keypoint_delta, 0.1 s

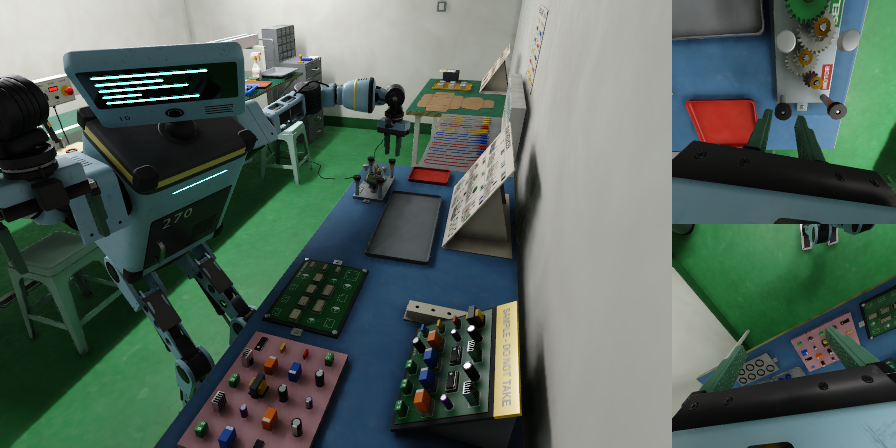R -420 337 525, 0 100 0, 59 0 81, 110. L 200 564 1489, 0 100 0, -83 0 55, 32. Base. Camera 682, -1 51 86, 100 2 0

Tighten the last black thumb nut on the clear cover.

R500500500 L485462492496499502503499497 B500500500
